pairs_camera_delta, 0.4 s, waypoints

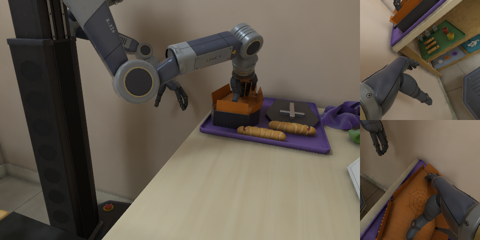R 181 -51 820, -3 92 38, 31 -35 88, 96, tips 15 -36 106, 21 130 107, 4 128 109, -13 131 105, -31 125 83. L -41 -59 1043, -2 93 38, -96 -12 24, 96, tips 15 12 123, 21 -106 124, 4 -106 125, -13 -107 122, -28 -104 102. Base. Camera 1102, 2 -93 -38

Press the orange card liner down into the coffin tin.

R: position x=-1 y=+7 z=+0 rotation rx=-1.3 ry=-0.2 rz=+0.8 thumb thumb_x=+0 thumb_y=+0 thumb_z=+1 index index_x=+0 index_y=-1 index_z=+0 middle middle_x=+0 middle_y=-5 middle_z=+2 ring ring_x=+0 ring_y=+0 ring_z=+0 little little_x=+0 little_y=+0 little_z=+0 | L: position x=+0 y=+0 z=+0 | base forward=+0 left=+0 turn_left=+0.0
